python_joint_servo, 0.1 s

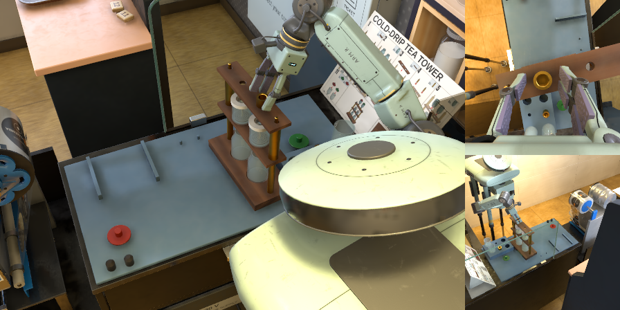R joints 83 109 -52 92 -49 109 -41, 601 -157 322, 12 35 -93, 95 -31 1, 54. Torso joints 621. Base. Camera -127 382 1111, 57 -35 -74, -53 -85 0
arm.servo_j([1.446, 1.894, -0.910, 1.610, -0.852, 1.903, -0.717])
arm.gripper.move(0.054)
torso.move(0.621)
base.move(0.000, 0.000, 0.000)

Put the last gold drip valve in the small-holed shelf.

arm.servo_j([1.464, 1.891, -0.899, 1.575, -0.856, 1.939, -0.752])
base.move(0.000, 0.000, -0.001)
